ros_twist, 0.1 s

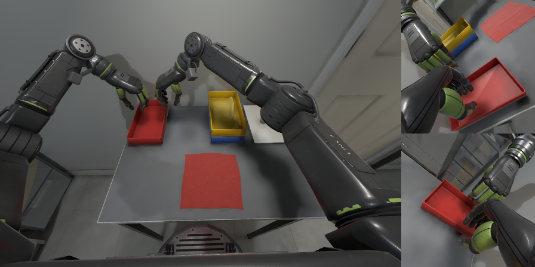R 559 103 117, 3 2 -100, 0 100 2, 22, tips 15 28 124, 21 65 125, 4 65 125, -12 66 122, -27 68 109. L 547 229 109, 0 2 -100, 0 100 2, 22, tips 15 -28 124, 22 -65 126, 4 -65 125, -12 -66 121, -28 -67 110. Base. Camera 100 0 489, 63 -2 -77, -3 -100 0

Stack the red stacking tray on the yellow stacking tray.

right_twist: {linear: {x: -0.014, y: 0.087, z: -0.095}, angular: {x: 0.00, y: 0.00, z: 0.00}}
right_gripper: {position: 0.022}
right_thumb: {thumb_x: 0.000, thumb_y: 0.000, thumb_z: 0.000}
right_index: {index_x: 0.000, index_y: 0.000, index_z: 0.000}
right_middle: {middle_x: 0.000, middle_y: 0.000, middle_z: 0.000}
right_ring: {ring_x: 0.000, ring_y: 0.000, ring_z: 0.000}
right_little: {little_x: 0.000, little_y: 0.000, little_z: 0.000}
left_twist: {linear: {x: 0.013, y: 0.079, z: -0.080}, angular: {x: 0.00, y: 0.00, z: 0.00}}
left_gripper: {position: 0.022}
left_thumb: {thumb_x: 0.000, thumb_y: 0.000, thumb_z: 0.000}
left_index: {index_x: 0.000, index_y: 0.000, index_z: 0.000}
left_middle: {middle_x: 0.000, middle_y: 0.000, middle_z: 0.000}
left_ring: {ring_x: 0.000, ring_y: 0.000, ring_z: 0.000}
left_little: {little_x: 0.000, little_y: 0.000, little_z: 0.000}
cmd_vel: {linear: {x: 0.000, y: 0.000}, angular: {z: 0.00}}
